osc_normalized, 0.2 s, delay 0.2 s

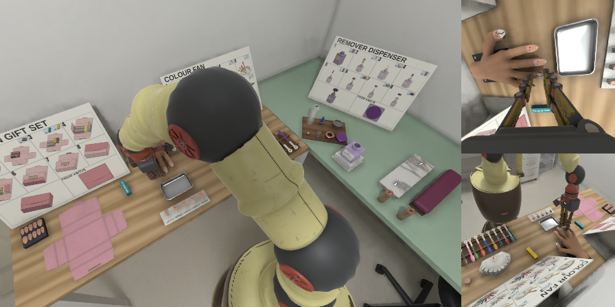R 561 278 856, 24 2 -97, -97 -8 -24, 25. Camera 44 168 1590, 54 -21 -81, -36 -93 0

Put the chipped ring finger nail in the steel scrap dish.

[-0.028, -0.012, 0.085, -0.002, 0.004, 0.013, 0.73]
